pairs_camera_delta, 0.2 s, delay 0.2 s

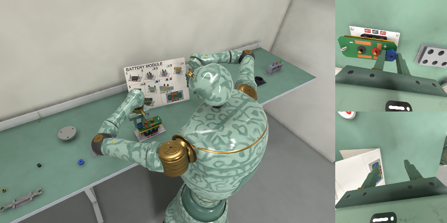R 160 -151 1311, -2 70 71, 50 62 -60, 70. L -162 75 1141, -2 71 71, -91 28 -31, 30. Base. Camera 966, 2 -71 -71

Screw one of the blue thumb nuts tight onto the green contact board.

R: position x=+0 y=+0 z=+0 rotation rx=+0.1 ry=+0.0 rz=+0.0 | L: position x=+0 y=+0 z=+0 rotation rx=-0.1 ry=+0.8 rz=+0.8 grip=+15 | base forward=+0 left=+0 turn_left=+0.0
